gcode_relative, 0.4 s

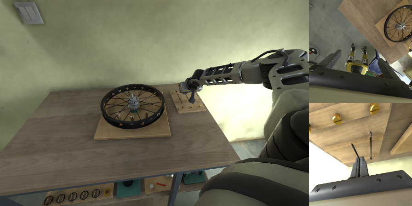R 504 -613 51, 52 -33 -79, 52 85 -1, 1. L 401 48 510, 0 0 -100, 0 -100 0, 110. Base. Head -39 39. Camera 106 -54 506, 60 -49 -63, -63 -77 0

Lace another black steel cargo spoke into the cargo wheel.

T1 G91 G1 X3.7 Y71.3 Z52.9 A-0.6 B-1.5 C-0.9 S0.0
